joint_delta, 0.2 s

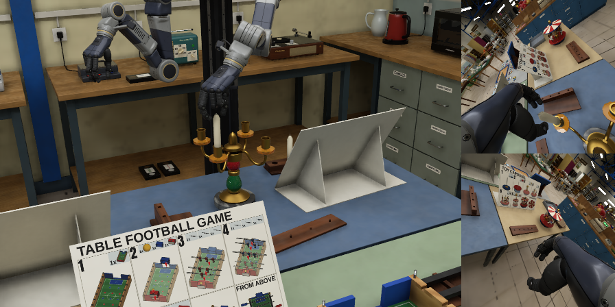R joints 34 5 20 134 15 -104 -18, 302 -400 367, 0 0 -100, 88 -47 0, 44, tips 15 17 124, 24 76 125, 6 76 125, -10 41 66, -21 39 60. L joints -13 63 8 38 19 -73 -46, 681 8 345, 0 0 -100, -61 79 0, 38, tips 15 -21 124, 24 -73 125, 6 -74 125, -9 -39 64, -21 -39 59. Torso joints 836. Base. Camera 2085 65 811, -92 -1 -39, 0 100 -3

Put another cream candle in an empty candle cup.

R501500501501502499499499t499500500i500500500r500500499l500500500 L468432492660480431576501t500500500i500500500m500501500r499500501l500500501 B500500500
